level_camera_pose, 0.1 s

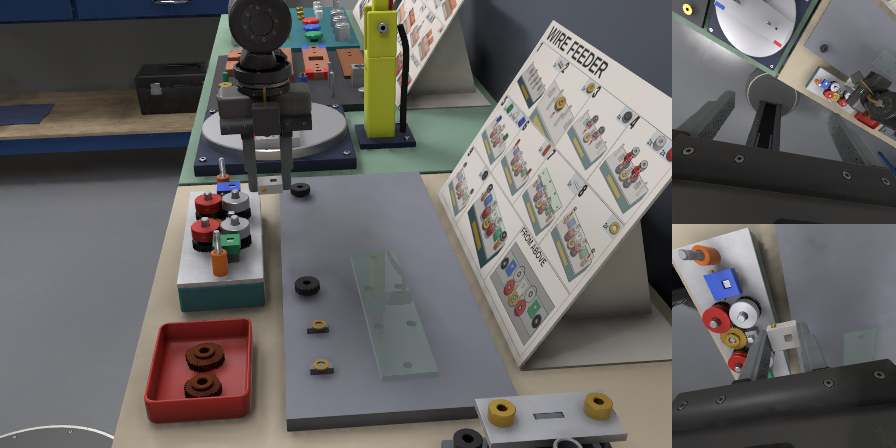R -92 397 875, 0 100 0, 99 0 12, 31. L -175 57 1117, 0 100 0, 38 0 -93, 110. Camera 504, -1 47 88, 100 2 0
R477599469500600500599500512031 L456514529500600500538500407110

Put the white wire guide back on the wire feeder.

R469598466500600500599500512027
